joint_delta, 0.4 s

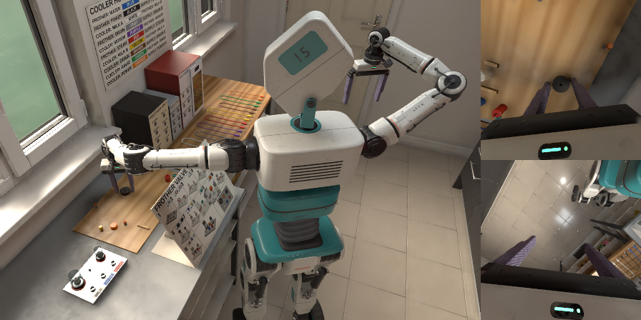R joints -4 123 34 108 -49 102 -146, 330 -344 417, 0 0 -100, 0 100 0, 128. L joints 68 83 -92 63 99 -69 -24, 356 666 31, -1 0 -100, 3 100 0, 56. Torso joints 396. Base. Camera -815 407 1156, 74 -16 -65, -19 -98 3

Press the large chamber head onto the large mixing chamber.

L498498499499501503500460
